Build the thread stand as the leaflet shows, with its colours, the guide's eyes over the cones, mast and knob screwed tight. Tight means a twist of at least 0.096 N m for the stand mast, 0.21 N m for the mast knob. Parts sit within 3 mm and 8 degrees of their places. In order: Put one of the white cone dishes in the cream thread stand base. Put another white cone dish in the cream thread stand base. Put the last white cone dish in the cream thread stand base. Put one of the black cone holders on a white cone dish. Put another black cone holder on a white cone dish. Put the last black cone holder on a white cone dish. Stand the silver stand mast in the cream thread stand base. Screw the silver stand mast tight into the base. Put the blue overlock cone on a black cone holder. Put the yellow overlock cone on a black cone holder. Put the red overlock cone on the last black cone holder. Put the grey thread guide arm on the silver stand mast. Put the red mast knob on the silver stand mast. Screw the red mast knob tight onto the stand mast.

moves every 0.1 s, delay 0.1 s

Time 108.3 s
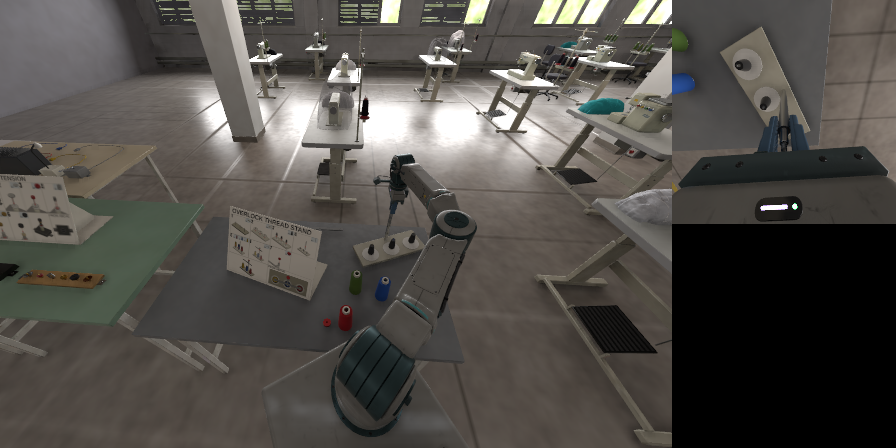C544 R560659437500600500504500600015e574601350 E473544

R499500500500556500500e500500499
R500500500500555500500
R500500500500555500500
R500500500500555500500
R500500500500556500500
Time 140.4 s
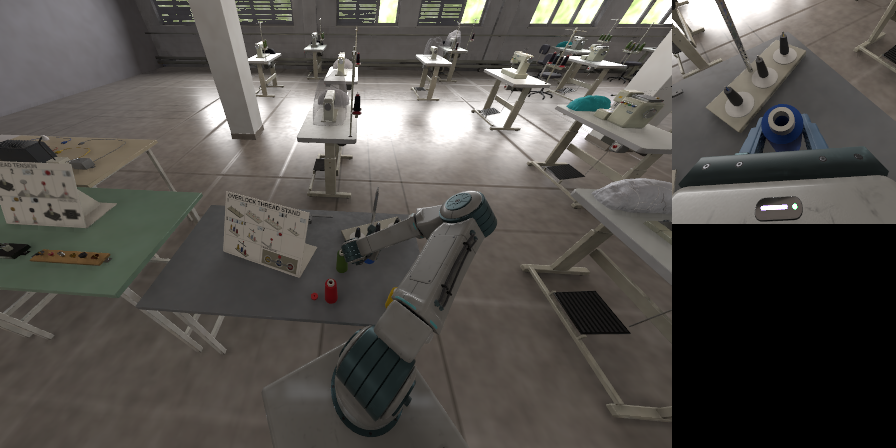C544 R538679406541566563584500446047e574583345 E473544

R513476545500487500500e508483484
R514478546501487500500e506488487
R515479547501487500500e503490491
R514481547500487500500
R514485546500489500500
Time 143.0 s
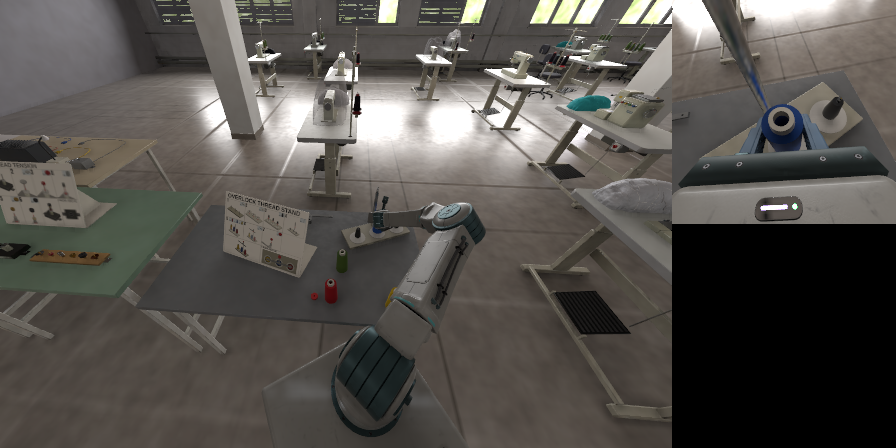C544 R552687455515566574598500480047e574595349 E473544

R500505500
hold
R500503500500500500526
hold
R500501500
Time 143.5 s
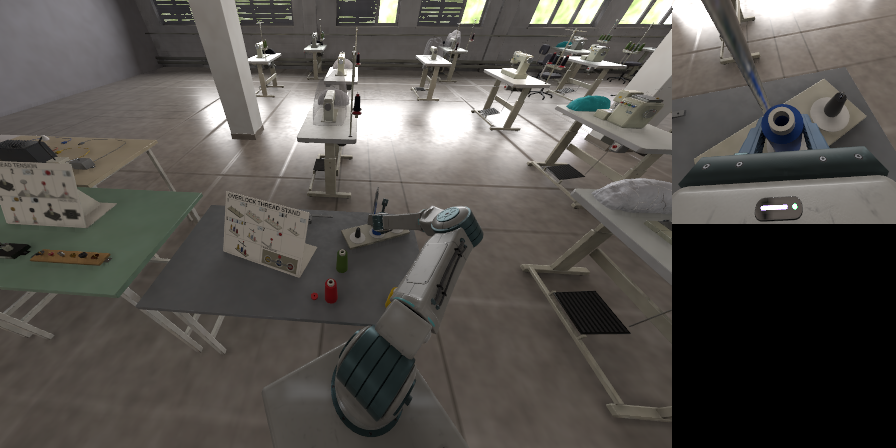C544 R552689455515566574598500480048e574597349 E473544

hold
hold
hold
R499495498
R499489494
R498480485500499500500
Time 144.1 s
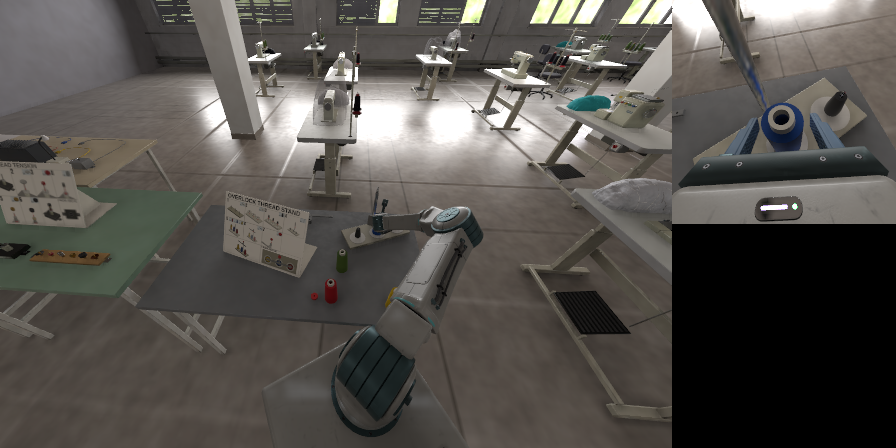C544 R552689454515566574598500480073e575597349 E473544

R498473475500498500500
R500471464500496500500e520470472
R502475455499493500505e524472465
R503481449499490500500
R503486446499489500504
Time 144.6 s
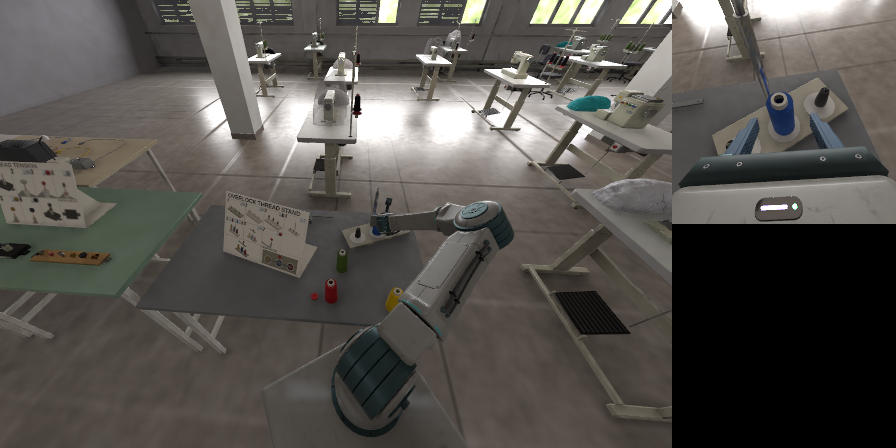C544 R552677439511566574599500486073e583584337 E473544

R503489445500488500500
R503492445499486501500
R504493444499486501500
R504495443499485500500
R503496443499485500505
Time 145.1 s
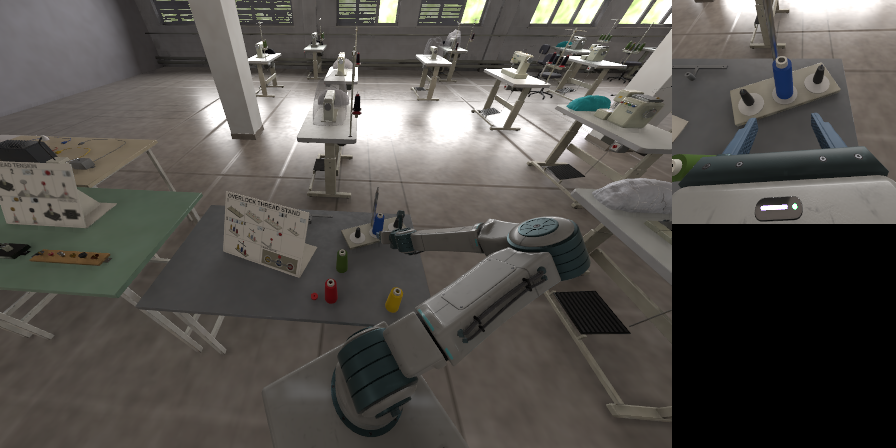C544 R553671410494567574600500508077e595574312 E473544

R503497443499485500503
R503499443500485500500
R504501442500485500500
R504502442499486500500
R504503442499487500500
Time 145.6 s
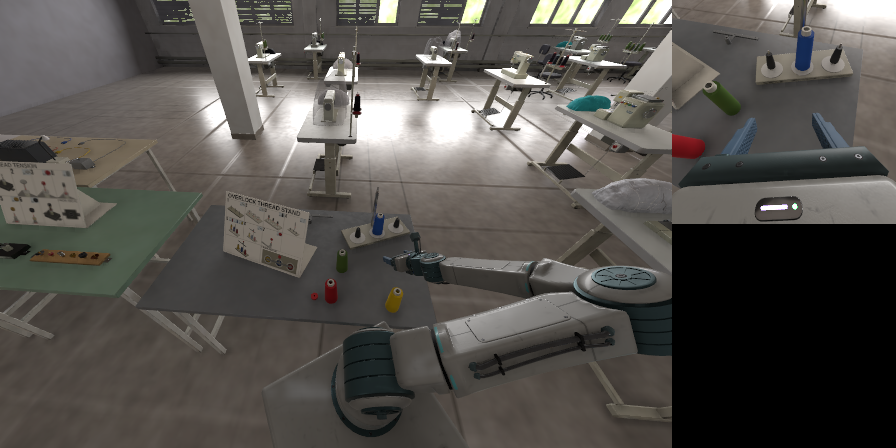C544 R555669380475567570594500534080e602571282 E473544

R503506444499488500500
R503509447499489501500
R501514459499492501500
R499518472500494500500
R499516487
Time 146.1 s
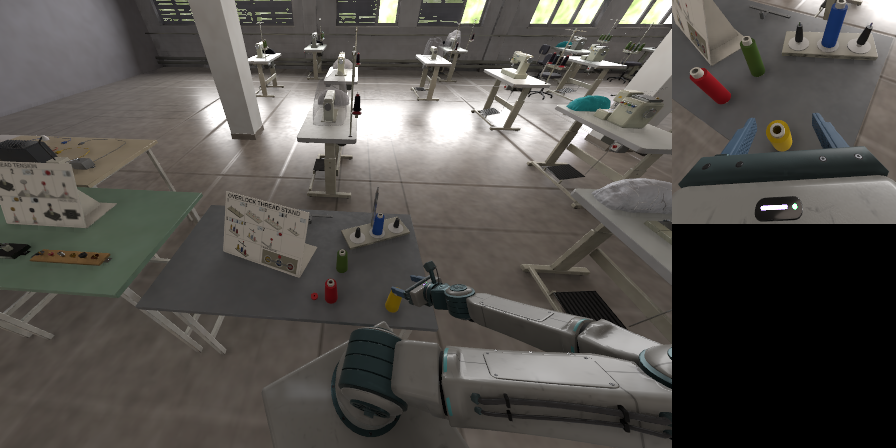C544 R556673353462568563585500552080e600572256 E473544

R499511496
R499506500
hold
hold
hold
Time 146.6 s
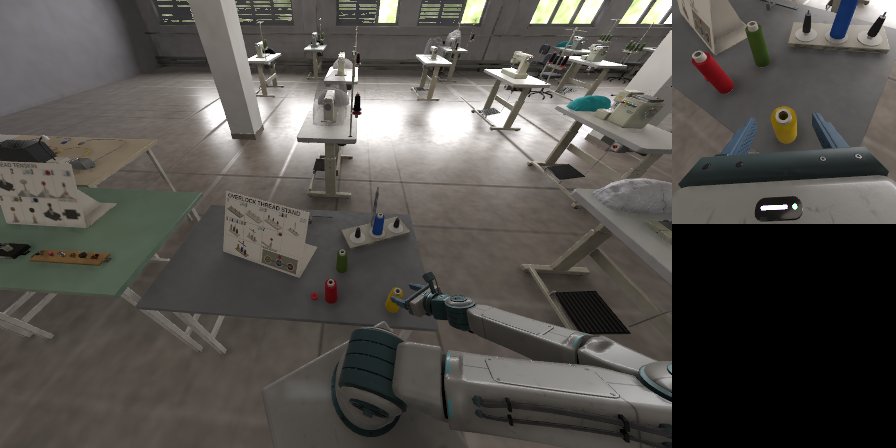C544 R556678349460568562584500554080e602577254 E473544

R498504503
R496510505
R494518508
R493524510
R492526511
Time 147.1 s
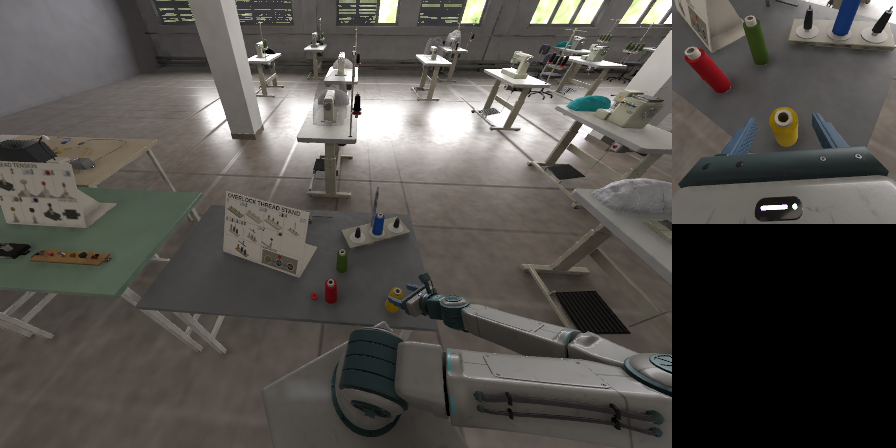C544 R554684352460568562584500555080e604581258 E473544

R493525510499500500500
R495520507
R497514504
R498508502
R499504501
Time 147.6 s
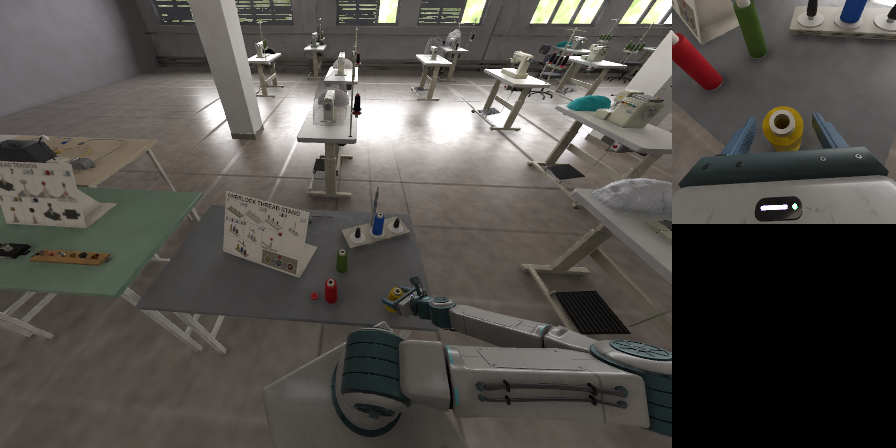C544 R551694356460568561584500555080e608592266 E473544

hold
hold
R500500500500500500460
R500500500500500500460
R500500500500500500460
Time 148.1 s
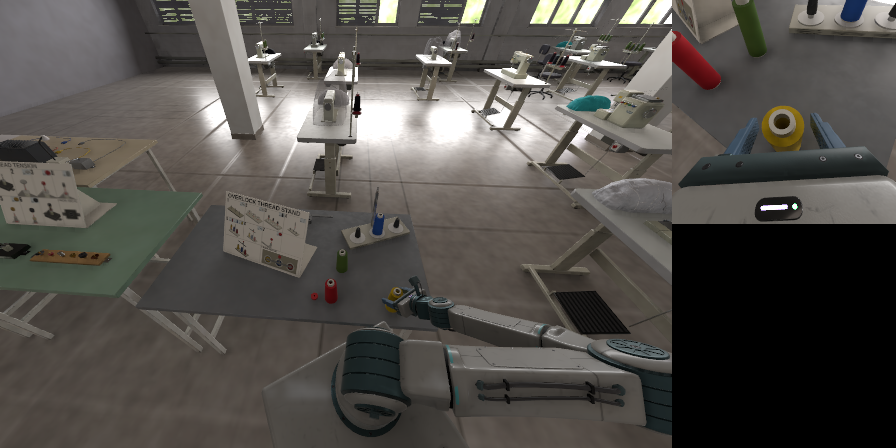C544 R551695356460568561584500555074e609593267 E473544

R500500500500500500460
R500500500500500500490
R500500500500500500490
R500500500500500500490
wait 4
R500495500
R499489502
R497479509500501500500
R494472517500503500500
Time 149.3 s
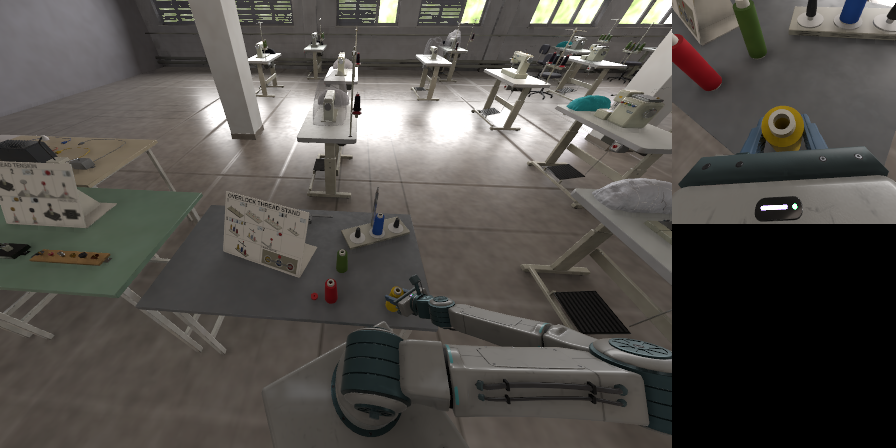C544 R551693356460568561584500554045e608591267 E473544

R490469529500507500500
R487471539501510500500e493478538
R485474545501512500500e492481546
R484476548500514500500e489484550
R484479549500515500500e486486553
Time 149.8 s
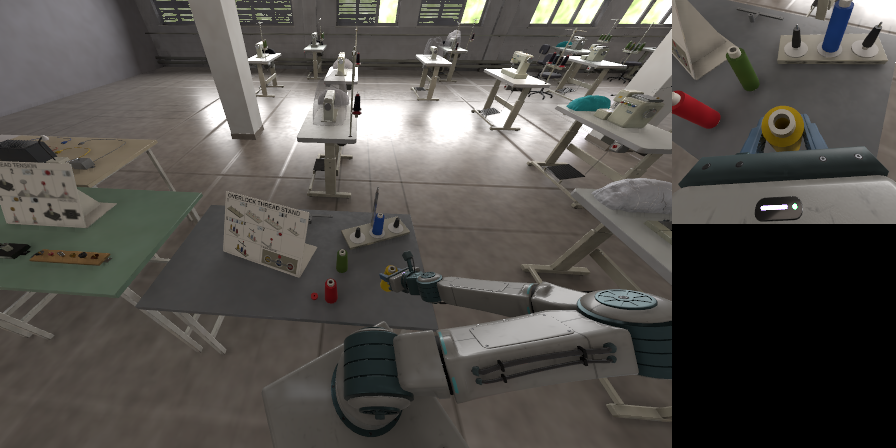C544 R546678373469568566590500543045e605579283 E473544

R484481549501516500500
R484482550501517500500
R484483549500517500500
R484485550500516500500
R484486550500516500500
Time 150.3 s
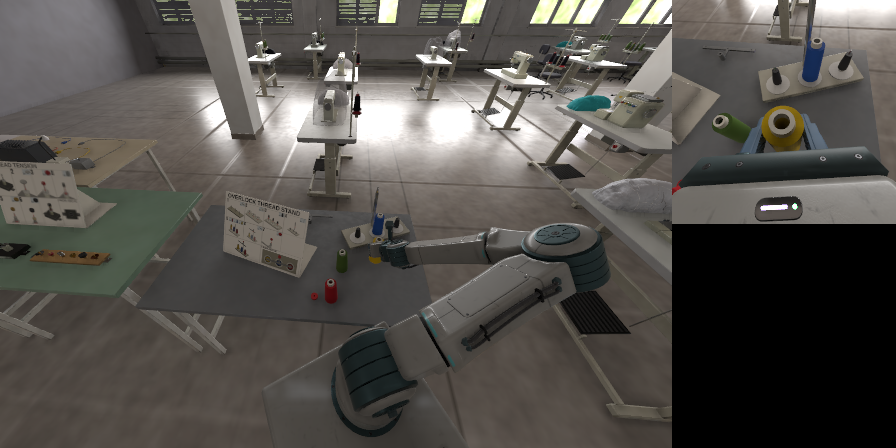C544 R537668399489568572599501514045e595572311 E473544

R484488550500516500500
R483490550500515499500
R483493549500513499500
R484497546500512500500
R487504537500509500500
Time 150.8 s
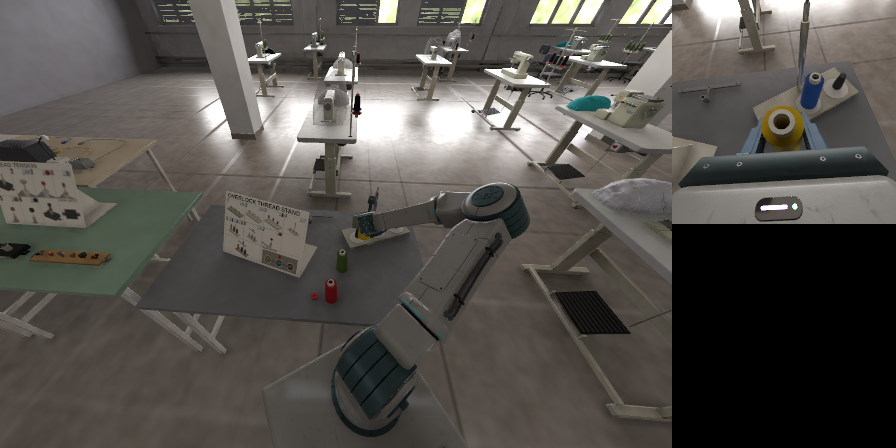C544 R530663423508568572599500489045e576570336 E473544

R491510527500506500500e485519523
R496512515
R499510505501501500500
hold
R500501499
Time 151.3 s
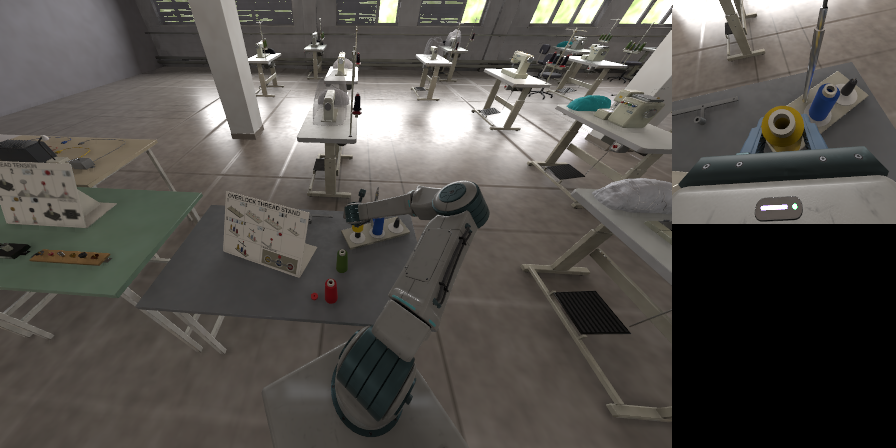C544 R525667438517568571597500477045e568578347 E473544

hold
hold
R501500505
R503501511
R504503516
R504505517
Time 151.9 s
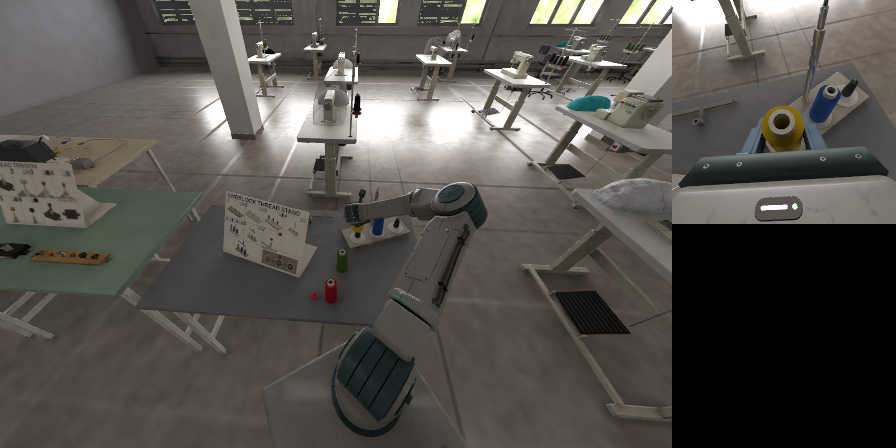C544 R525668441517568571597500477045e568579348 E473544

R503509512
R502513506
R500519502
R500525500
R500530500
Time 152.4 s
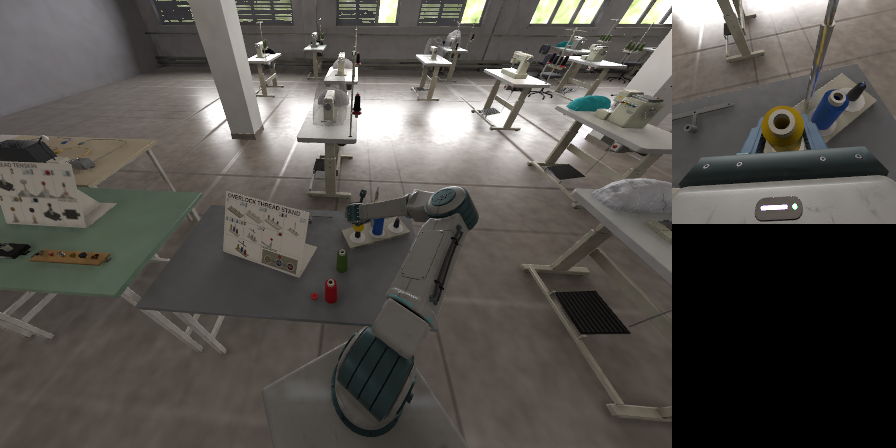C544 R527673446517568571597500477045e567584351 E473544

R500531500
R500525500
R500518499
R500510499
R500505499
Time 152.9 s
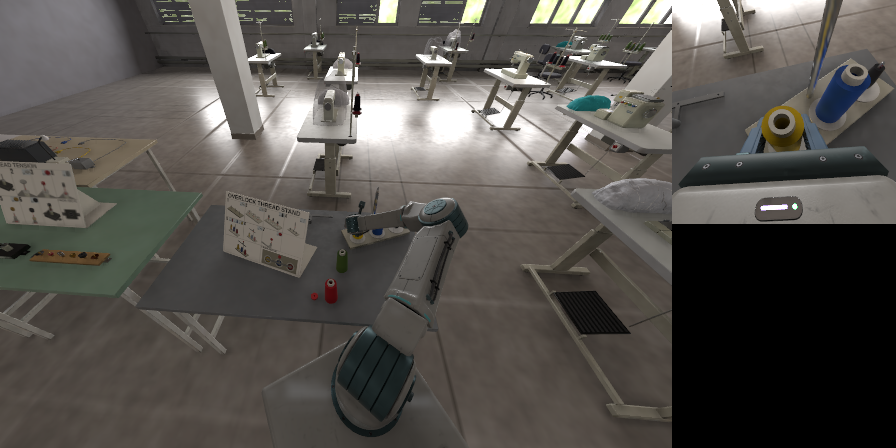C544 R527688446517568571597500477045e567595354 E473544

R500501500
R500500500500500500528
hold
hold
hold
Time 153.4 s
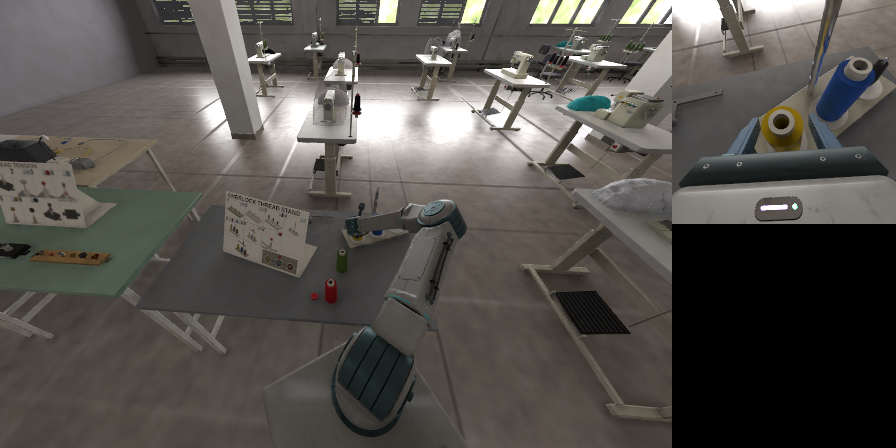C544 R526689446517568571597500477073e567596355 E473544

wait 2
R500496498
R499490494
R496480487500498500500e508484491
R493473479500496500500
R491471469500491500500
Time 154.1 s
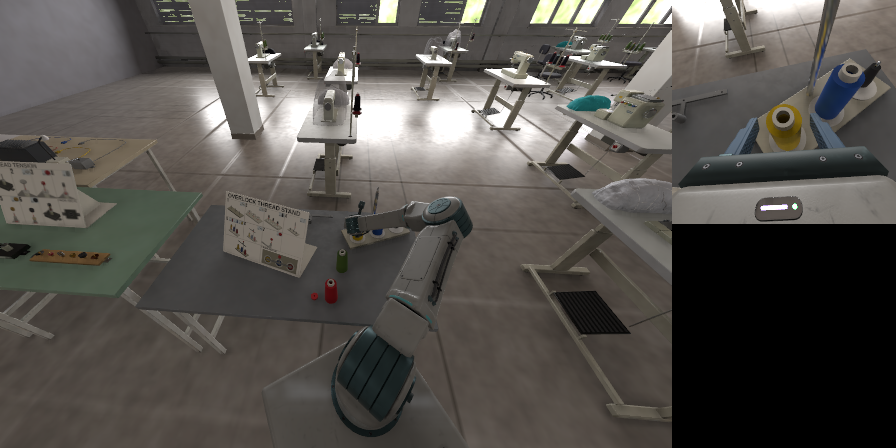C544 R525683442515568572598500479073e568593353 E473544

R488474463500485500505
R487481460500481500500
R485487460500478500500
R485491461499477500500
R486493462499477500500
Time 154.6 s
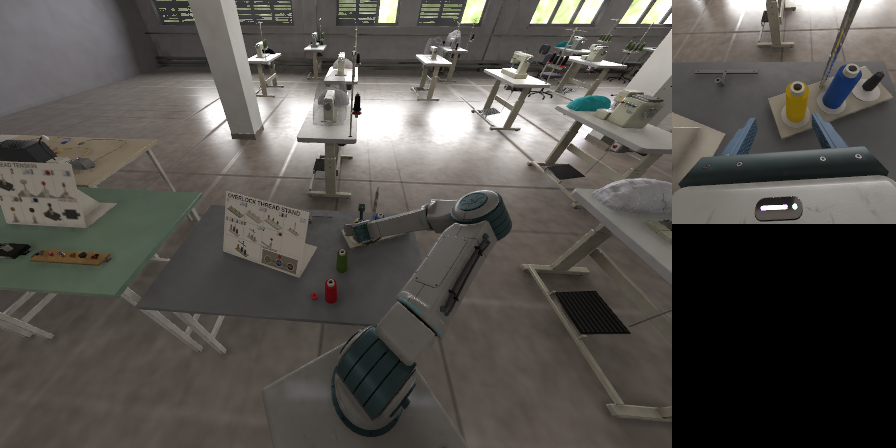C544 R518672422493568573600500509078e577579340 E473544

R486495463500477500500
R486496464500477500500
R487497465500477500500
R487497465500478501504
R487498464500478501500
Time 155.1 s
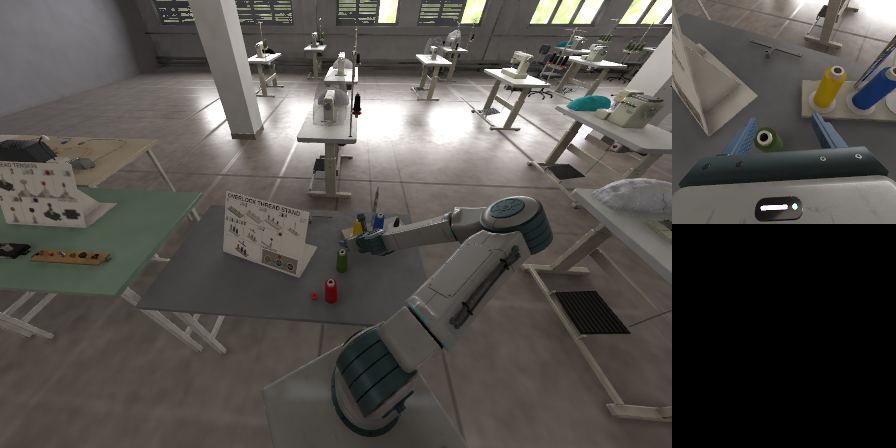C544 R512670405467568565589500545078e586573327 E473544

R488499463500477500497
R488500463500477500500
R487500462500477500500
R487502460499478500500
R487503458499478500500
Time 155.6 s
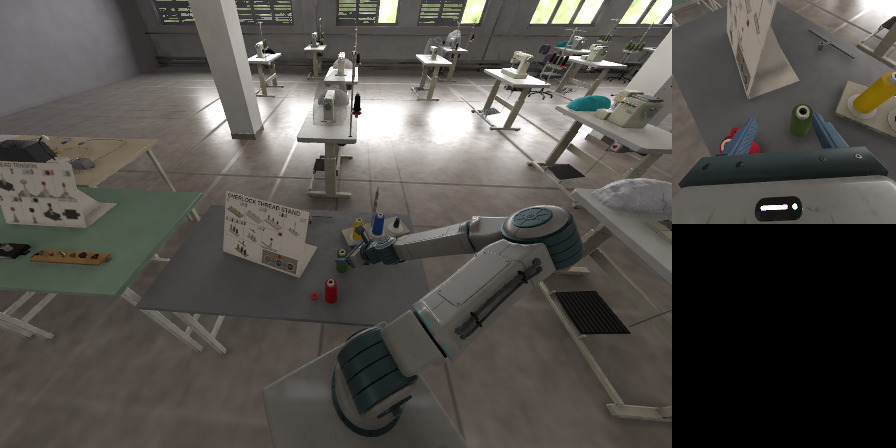C544 R505669383442568545561500580079e591571318 E473544

R487506457500478500500
R486509457500479500500
R486514465500483500500
R487517475499488500500
R490515488499494500500
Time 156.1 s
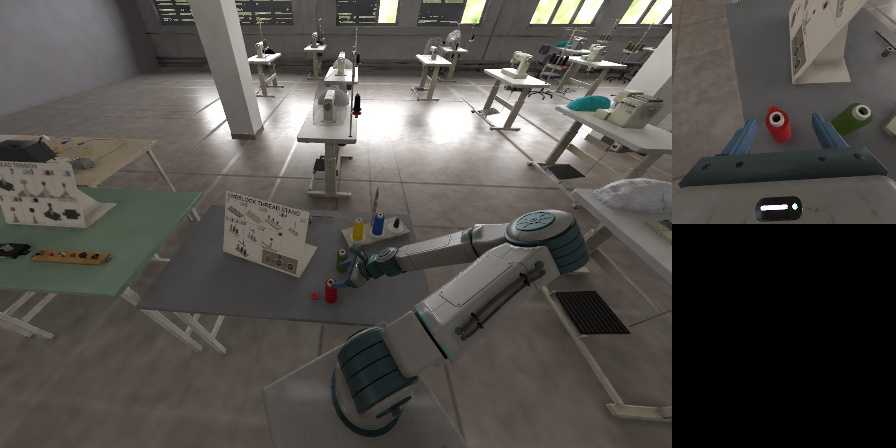C544 R497674362430568522529500596079e592572316 E473544

R494510496500498500500
R498505500500499500500
R500502500
hold
hold
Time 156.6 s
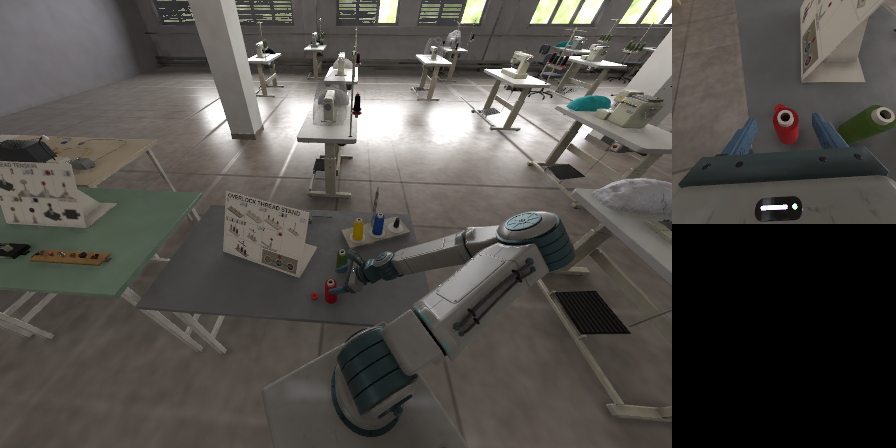C544 R495678360429568518525500597079e592576320 E473544

hold
R498504501
R495510502
R491518503
R489524504
R489527504
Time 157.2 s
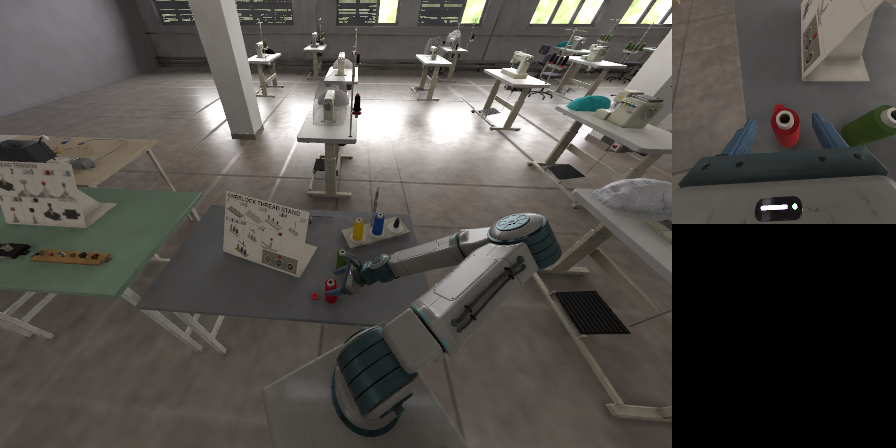C544 R493683361429568518525500597079e592580324 E473544

R490525503
R492519502
R495513501
R497508501
R498504501
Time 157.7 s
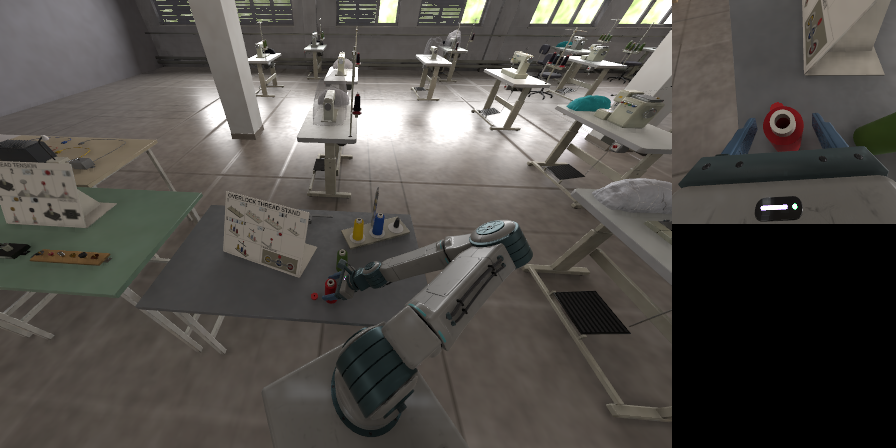C544 R489693362429568518525500597079e590592331 E473544

hold
hold
R501500500500500500460
R500500500500500500460
R500500500500500500460
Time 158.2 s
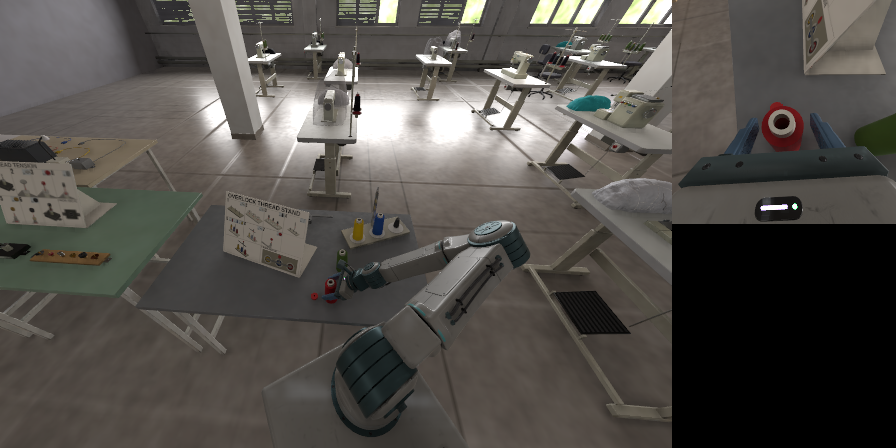C544 R488695363429568518525500597058e590593332 E473544

R500500500500500500460
R500500500500500500490
R500500500500500500490
R500500500500500500490
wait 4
R500495500
R502489500500501500500
R511481502500502500500
R521475506500504500500
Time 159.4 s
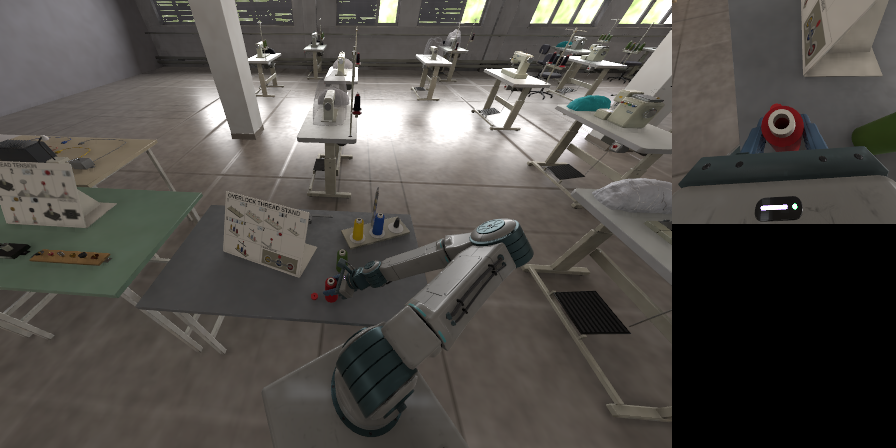C544 R489692363429568519526500596045e590591331 E473544

R534474509500508501500
R544477512500511501500
R550481514500513500500
R552483516500515500500
R551485519500517500500
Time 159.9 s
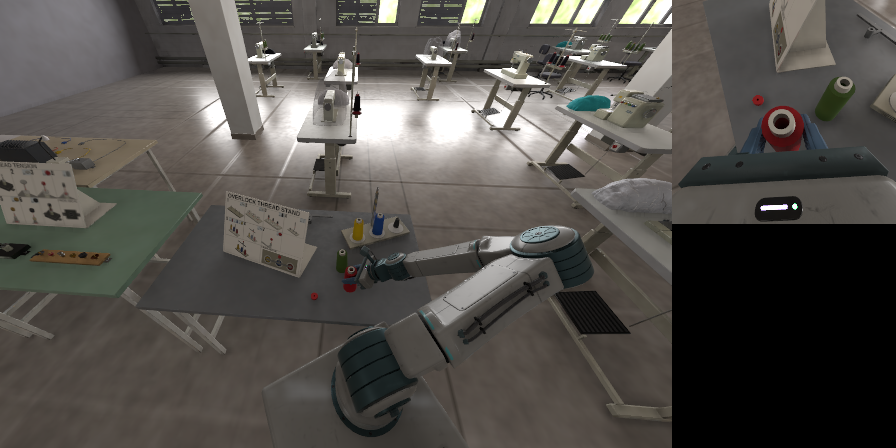C544 R510680369434568531543500590045e597579313 E473544

R551486522500518500500
R549486526500518500500
R547486529501518500500
R545487532501519500500
R543488534500519500500
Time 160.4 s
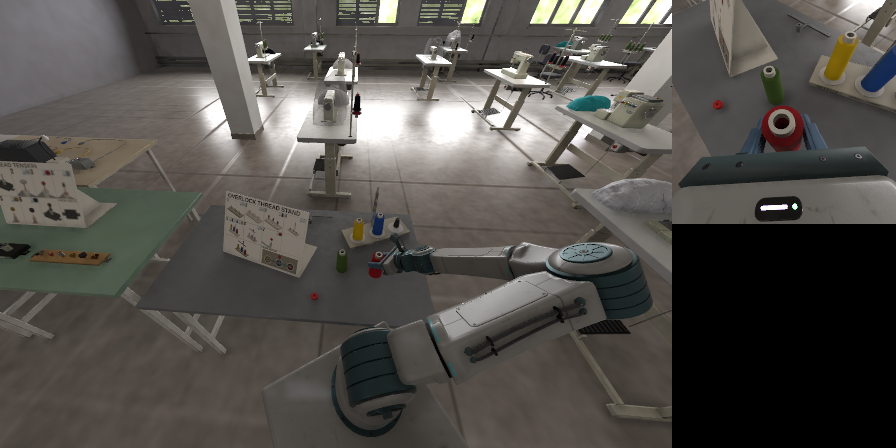C544 R536672382447568551570500571045e600572297 E473544

R540489536500519500500
R538489538500519499500
R536489540500519499500
R533490543500519500500
R530492545501519500500
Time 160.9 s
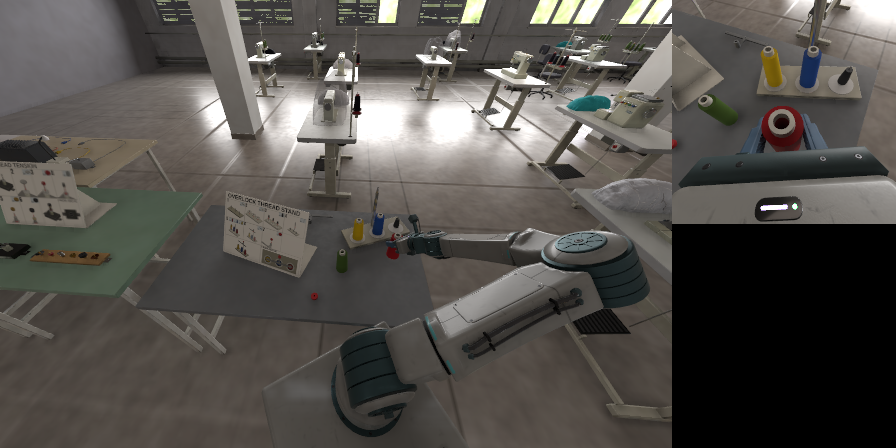C544 R557666402468568566590501543045e597568300 E473544

R529492547501519500500
R525492549500519500500e479492538
R521493552500518499500
R516494554500517499500
R514497554500517500500
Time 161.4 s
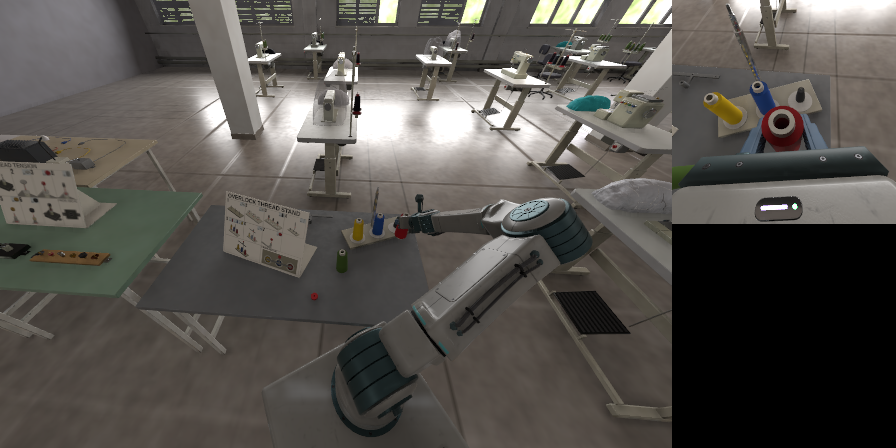C544 R571663428492568573599501511045e588566317 E473544

R512498553500515500500
R509501551500513499500
R506505542500510499500
R504510530500507499500
R503511516500504499500
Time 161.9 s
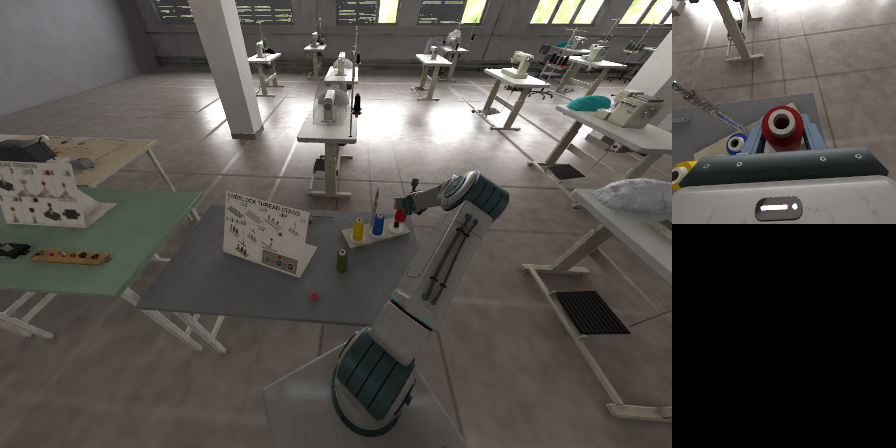C544 R576663452507568573599501489045e569567341 E473544

R501510506500502500500
hold
hold
R500500499
hold
hold
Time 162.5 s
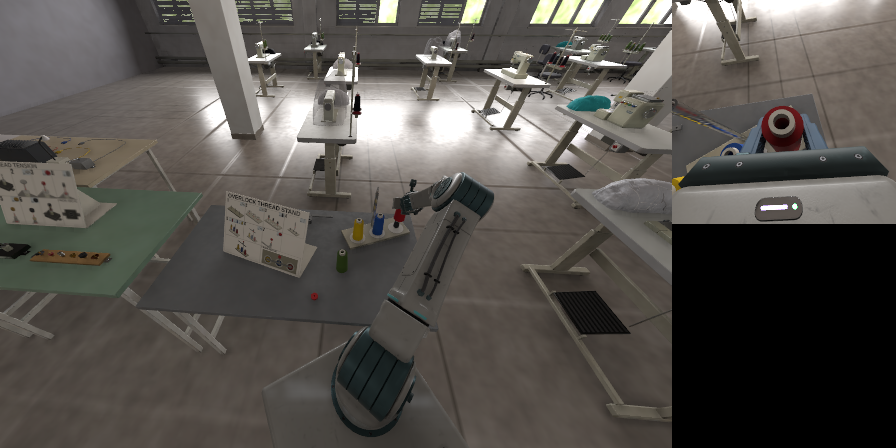C544 R577667456511568572599501485045e566571346 E473544

R500500500
R500500501
R501501505
R502502510
R502504515
R502506517
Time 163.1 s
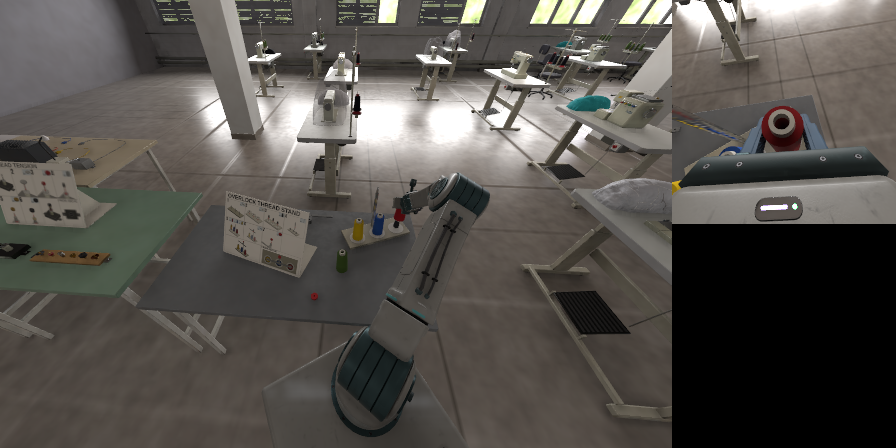C544 R577668458510568572599501485045e564572348 E473544

R501509513
R501514506
R501519501
R501525500
R500529500
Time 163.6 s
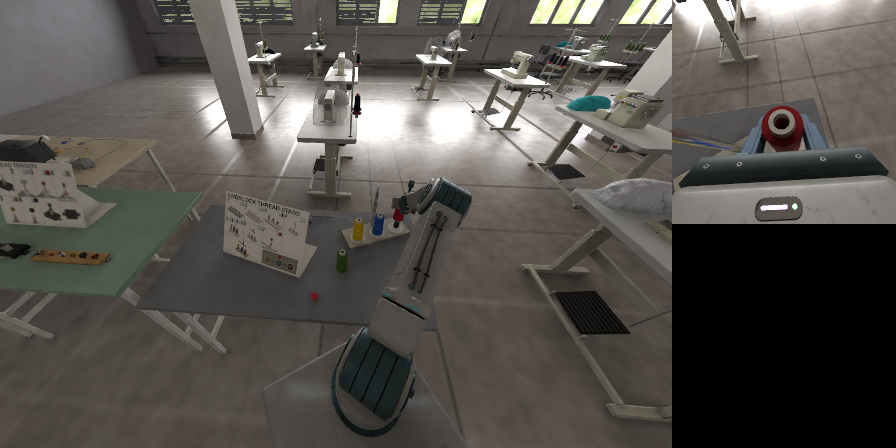C544 R578674464511568572599501485045e562580353 E473544

R500530500
R500525500
R500518500
R500510499
R500505499
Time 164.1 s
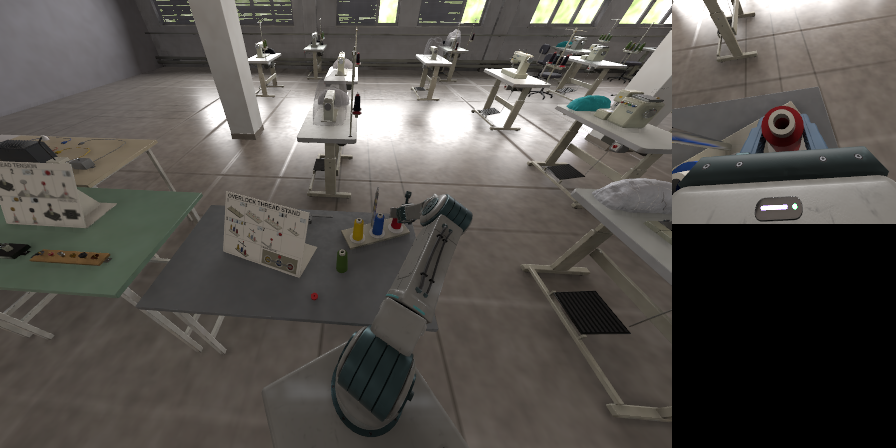C544 R578688464511568572599501485045e567592353 E473544

hold
R500500500500500500528
hold
hold
hold
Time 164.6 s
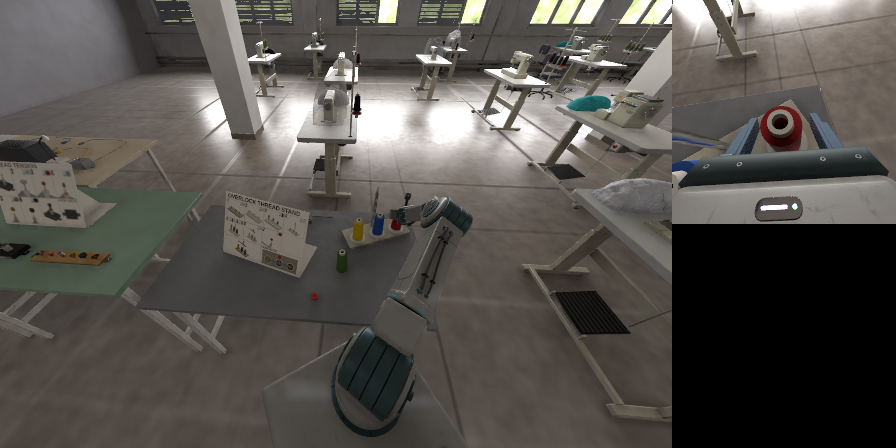C544 R578690464511568572599501485073e568593353 E473544

hold
hold
R499495497
R498489494
R495478487500499499500
R490469479500497500497
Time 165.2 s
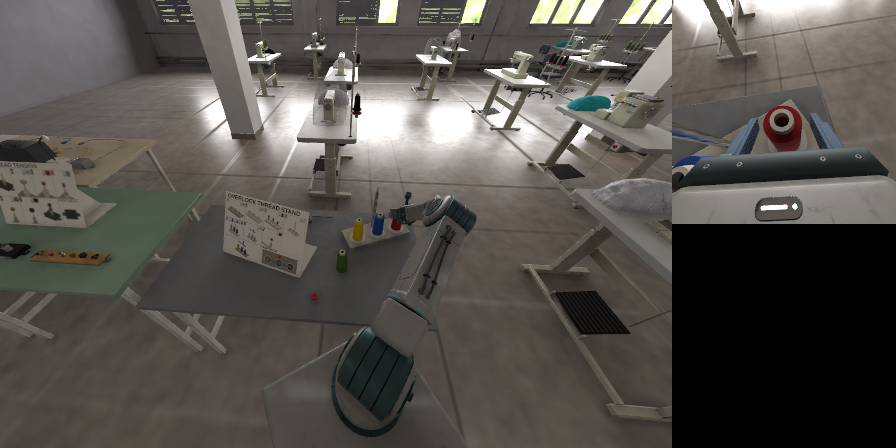C544 R578686462511568572599501485073e568591352 E473544

R483464472500493500507
R475465467500490500497
R468468465501487500500
R463470465501485500497
R459473467500483500500
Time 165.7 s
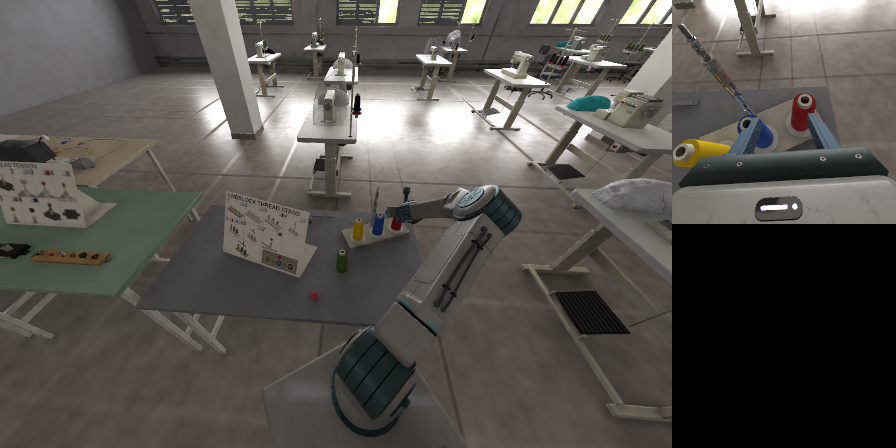C544 R566669446499567574600500501064e577574338 E473544

R454477470500481501496
R450481474500480501500
R448485478501480501497
R445489483501480501500
R444494487500480501497
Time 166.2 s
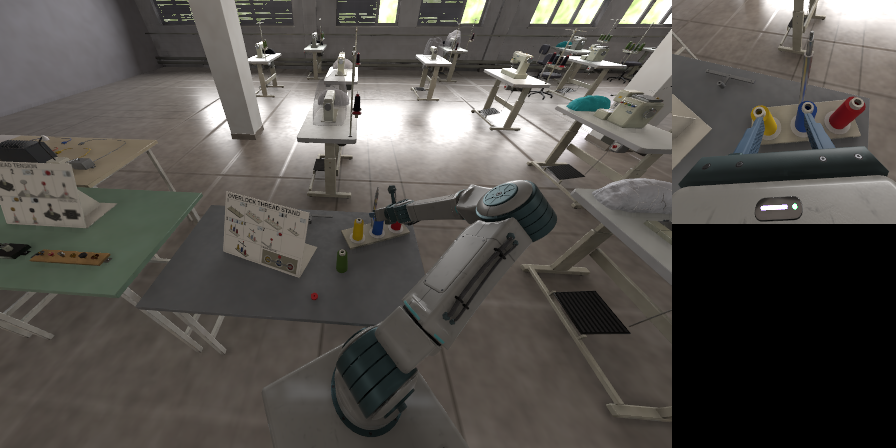C544 R540658432474566570594500534057e580564327 E473544

R444497491500480500500
R444500493501480500497
R444504496501480501500
R445507499500480501500
R447513504500480501500
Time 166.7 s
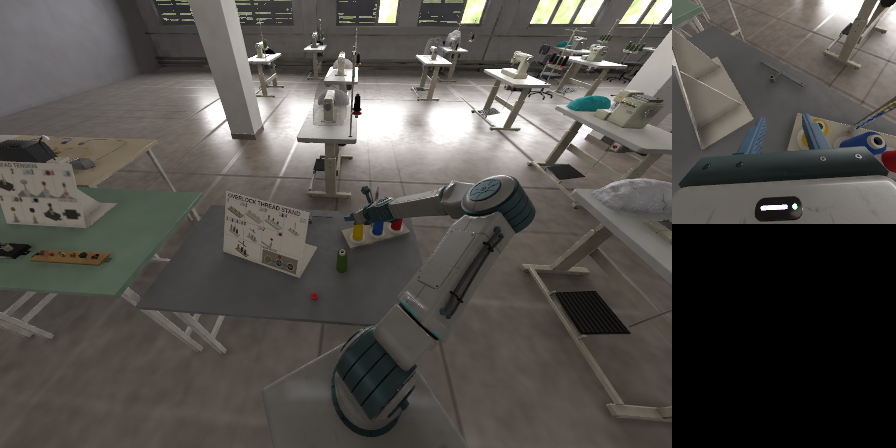C544 R511658428450565557576500565051e576565333 E473544

R448518507501480501500
R452525511501481501500e481533534
R455529514500482501503e478539535
R459534517500482501500e474542534
R464537519501483500496e470547534
